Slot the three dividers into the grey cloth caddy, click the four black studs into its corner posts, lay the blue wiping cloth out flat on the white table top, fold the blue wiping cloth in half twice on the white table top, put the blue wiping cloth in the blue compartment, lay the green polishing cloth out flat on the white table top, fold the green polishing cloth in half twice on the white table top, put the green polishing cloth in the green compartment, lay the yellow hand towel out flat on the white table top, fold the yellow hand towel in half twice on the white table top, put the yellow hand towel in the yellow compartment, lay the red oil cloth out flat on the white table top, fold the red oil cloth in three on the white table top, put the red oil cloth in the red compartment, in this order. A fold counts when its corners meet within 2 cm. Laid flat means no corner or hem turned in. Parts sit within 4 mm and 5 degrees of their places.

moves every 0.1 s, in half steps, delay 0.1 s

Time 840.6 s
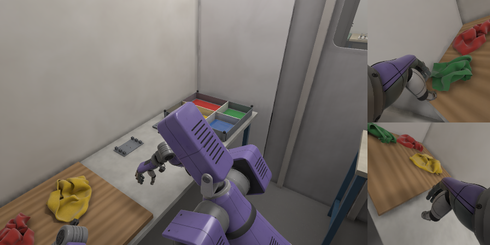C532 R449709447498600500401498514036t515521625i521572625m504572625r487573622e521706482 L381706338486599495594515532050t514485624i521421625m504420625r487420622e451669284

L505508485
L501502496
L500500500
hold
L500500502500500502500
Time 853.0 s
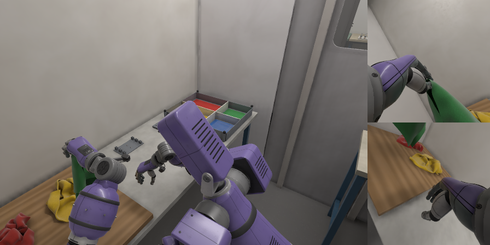C532 R449709447498600500401498514036t515521625i521572625m504572625r487573622e522705482 L403626404436562545551578464000t515458622i521445625m504444624r487449622e431660313

hold
hold
hold
hold
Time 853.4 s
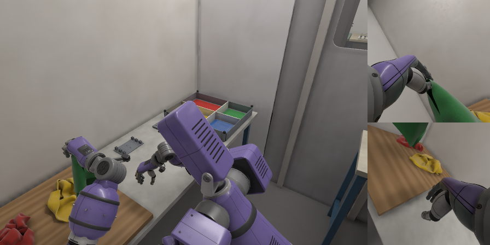C532 R449709447498600500401498514036t515521625i521572625m504572625r487573622e522705482 L403626404436562545551578464000t515458622i521445625m504444624r487449622e431660313

hold
hold
hold
hold
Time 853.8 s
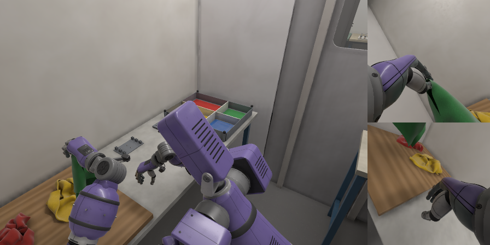C532 R449709447498600500401498514036t515521625i521572625m504572625r487573622e522705482 L403626404436562545551578464000t515458622i521445625m504444624r487449622e431660313

hold
hold
hold
hold
